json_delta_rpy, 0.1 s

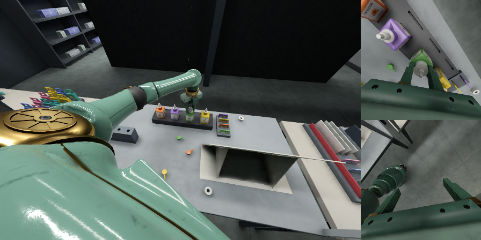R 200 -584 439, 0 0 -100, 0 -100 0, 110. L 552 338 127, 0 0 -100, 91 -40 0, 33. Base. Head 39 49. Camera 106 49 635, 51 42 -75, 63 -77 0

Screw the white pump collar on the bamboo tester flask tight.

{"left": {"position": {"x": -0.1, "y": -0.5, "z": 0.0}, "rotation": {"roll": 0.0, "pitch": 0.0, "yaw": -5.2}, "grip": 0.00}}
